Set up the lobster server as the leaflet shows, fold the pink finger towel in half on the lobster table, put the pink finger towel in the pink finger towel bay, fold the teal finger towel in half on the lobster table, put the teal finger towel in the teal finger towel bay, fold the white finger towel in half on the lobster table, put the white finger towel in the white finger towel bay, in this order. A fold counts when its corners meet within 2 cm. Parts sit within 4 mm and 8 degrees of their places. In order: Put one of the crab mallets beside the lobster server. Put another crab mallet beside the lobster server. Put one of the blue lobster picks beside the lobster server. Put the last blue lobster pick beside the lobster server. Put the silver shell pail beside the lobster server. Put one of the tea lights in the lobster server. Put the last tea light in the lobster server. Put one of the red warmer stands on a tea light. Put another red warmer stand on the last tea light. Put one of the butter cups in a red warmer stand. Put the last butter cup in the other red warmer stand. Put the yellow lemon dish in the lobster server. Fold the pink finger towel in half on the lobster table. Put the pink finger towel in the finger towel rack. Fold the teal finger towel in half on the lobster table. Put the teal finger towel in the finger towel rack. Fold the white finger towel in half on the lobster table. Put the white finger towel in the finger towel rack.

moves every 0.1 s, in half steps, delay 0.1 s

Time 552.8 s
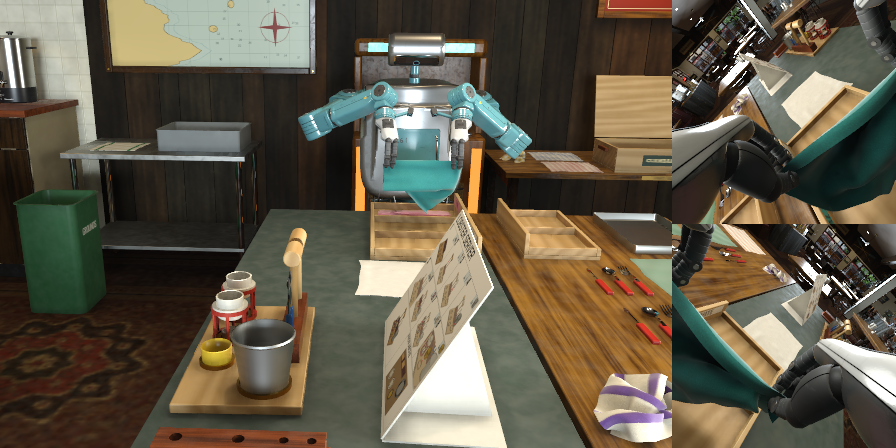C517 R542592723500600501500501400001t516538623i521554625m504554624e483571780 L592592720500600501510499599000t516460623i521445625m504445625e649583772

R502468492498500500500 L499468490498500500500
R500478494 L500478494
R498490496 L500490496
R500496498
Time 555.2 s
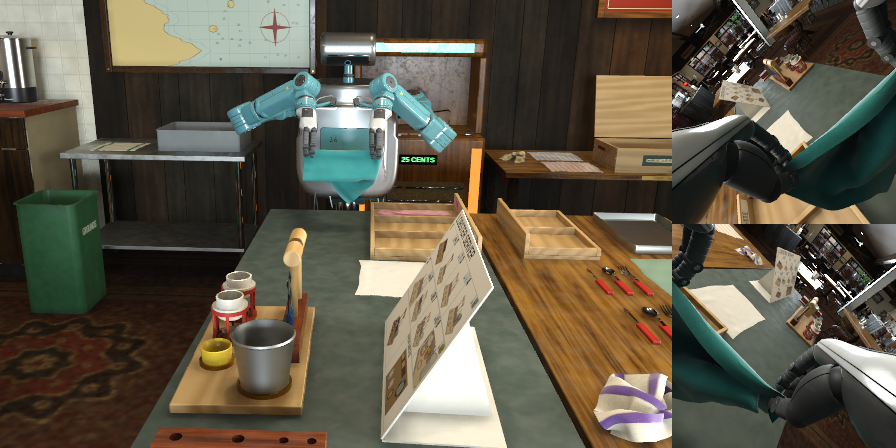C517 R474587724500600500500500400001t516538623i521554625m504554624e416568782 L524587720500600500510500599000t516459623i521445625m504445625e580579773

B501453500
B500461500
B500470500
B500480500
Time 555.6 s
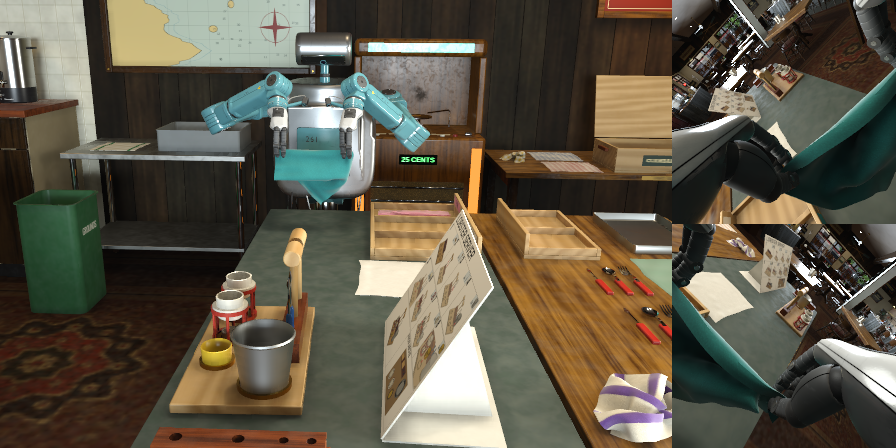C517 R456587725500600500500500400001t516538623i521554625m504554624e398568783 L505587721500600500510500599000t516459623i521445625m504445625e562579774

B500490500
hold
hold
hold
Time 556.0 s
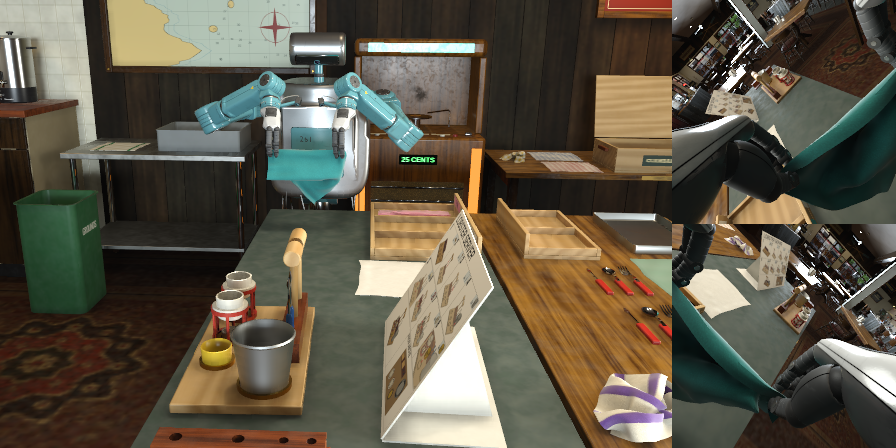C517 R454587725500600500500500400001t516538623i521554625m504554624e396568783 L503587721500600500510500599000t516460623i521445625m504445625e559579774

hold
hold
hold
hold
hold
